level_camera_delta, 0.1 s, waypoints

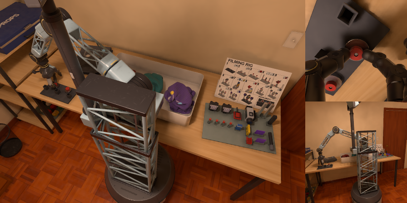R -756 1134 1049, 0 100 0, -14 0 99, 20, tips 0 -23 175, 30 95 176, 0 21 177, -30 95 176. Base. Camera 1181, 0 79 61, 100 0 0

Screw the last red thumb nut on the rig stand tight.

R500499500500513500485t500528487i500500500m500459478r500500500 B500500501
